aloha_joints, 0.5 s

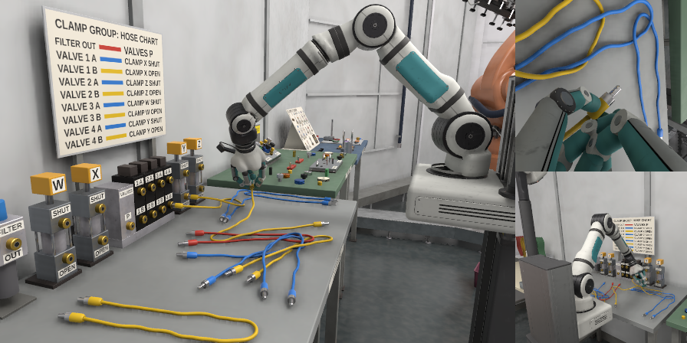R joints -18 37 94 144 -60 11, 632 49 88, 9 -50 -86, -89 -43 16, 14, tips 0 -15 144, -20 7 93, 12 16 146, -4 9 149, 12 4 124. Torso joints 670. Base. Camera 123 1132 393, 40 -89 -22, -91 -42 1
[-0.307, 0.641, 1.632, 2.516, -1.044, 0.189, 0.09, 0.000, -0.015, 0.144, -0.020, 0.007, 0.093, 0.012, 0.016, 0.146, -0.004, 0.009, 0.149, 0.012, 0.004, 0.124, 0.670, 0.000, 0.000, 0.000]

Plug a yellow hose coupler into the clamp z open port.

[-0.374, 0.665, 1.582, 2.473, -0.966, 0.026, 0.00, 0.000, -0.008, 0.140, -0.020, 0.007, 0.094, 0.012, 0.016, 0.146, 0.001, -0.005, 0.140, 0.013, 0.004, 0.124, 0.670, 0.000, 0.000, 0.000]
